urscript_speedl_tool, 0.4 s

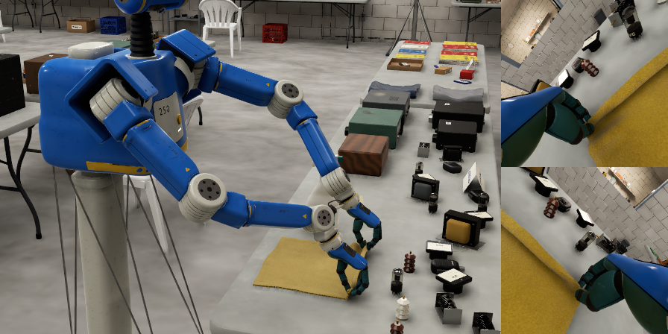R 270 902 1577, -5 100 1, 96 5 -28, 1, tips 17 43 121, 22 60 125, 4 58 124. L 354 901 1843, -2 99 10, -98 -4 22, 1, tips 16 -42 122, 21 -58 125, 4 -57 124. Base. Camera 1670, 0 33 94, 100 0 0

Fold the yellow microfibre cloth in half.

speedl(in_tool([0.009, -0.147, -0.137, -0.04, -0.02, -0.31]), a=5) # right
rq_move(255) # right
set_thumb([-0.002, 0.003, -0.001]) # right
set_index([0.000, -0.003, -0.001]) # right
set_middle([0.000, -0.003, 0.000]) # right
speedl(in_tool([-0.029, 0.147, -0.138, 0.03, 0.07, 0.10]), a=5) # left
rq_move(255) # left
set_thumb([-0.001, -0.002, -0.002]) # left
set_index([0.000, 0.000, 0.000]) # left
set_middle([0.000, 0.000, 0.000]) # left
set_base([0.000, 0.000, 0.000])
